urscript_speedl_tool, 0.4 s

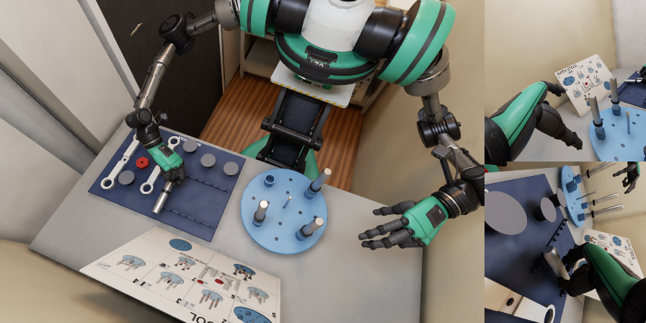R -220 752 310, -18 86 -47, 93 0 -37, 18, tips 15 31 124, 24 65 125, 7 64 124, -10 40 61, -21 40 55. L 314 558 122, -58 81 -1, 62 45 64, 96, tips 15 12 123, 24 -105 124, 6 -106 125, -10 -40 66, -22 -39 60. Base. Camera 804, 2 89 45, 100 -2 0

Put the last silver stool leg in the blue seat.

speedl(in_tool([-0.057, 0.049, -0.118, -0.07, 0.13, 0.22]), a=5) # right
rq_move(246) # right
set_thumb([0.001, 0.004, 0.001]) # right
set_index([0.001, -0.006, -0.002]) # right
set_middle([-0.002, -0.003, 0.000]) # right
set_ring([0.000, 0.002, -0.005]) # right
set_little([-0.002, 0.001, -0.006]) # right
speedl(in_tool([0.000, 0.000, 0.000, 0.00, 0.00, 0.00]), a=5) # left
rq_move(0) # left
set_thumb([0.000, 0.000, 0.000]) # left
set_index([0.000, 0.000, 0.000]) # left
set_middle([0.000, 0.000, 0.000]) # left
set_ring([0.000, 0.000, 0.000]) # left
set_little([0.000, 0.000, 0.000]) # left
set_base([0.000, 0.000, 0.000])
